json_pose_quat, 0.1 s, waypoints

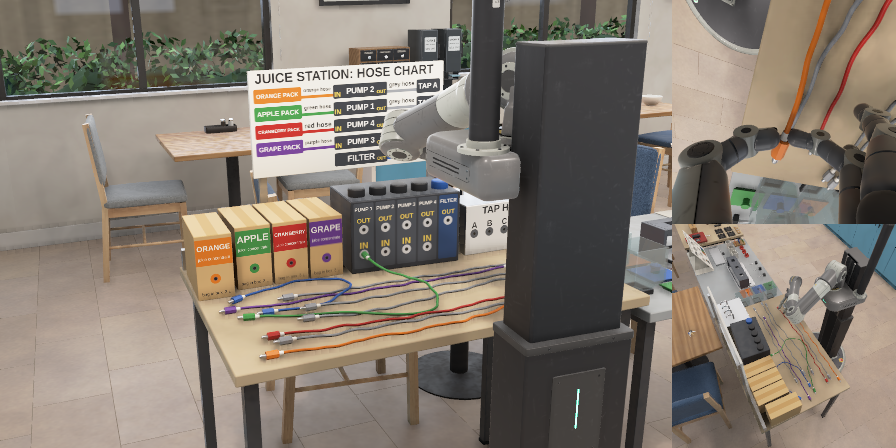R 249 -259 867, 9 -10 -99, 94 35 5, 8, tips 0 -17 157, 30 94 176, 0 14 161, -30 94 176. Base. Camera -1181 764 1508, 92 -28 -29, -30 -96 -2
{"arm": {"position": [0.249, -0.259, 0.867], "rotation": [0.066, 0.570, 0.819, -0.017], "gripper": 0.008, "thumb": [0.000, -0.017, 0.157], "index": [0.030, 0.094, 0.176], "middle": [0.000, 0.014, 0.161], "ring": [-0.030, 0.094, 0.176]}, "base": [0.000, 0.000, 0.000]}

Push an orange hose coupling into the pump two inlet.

{"arm": {"position": [0.282, -0.238, 0.912], "gripper": 0.000, "thumb": [0.000, -0.010, 0.154], "middle": [0.000, 0.000, 0.153]}, "base": [0.000, 0.000, -0.001]}
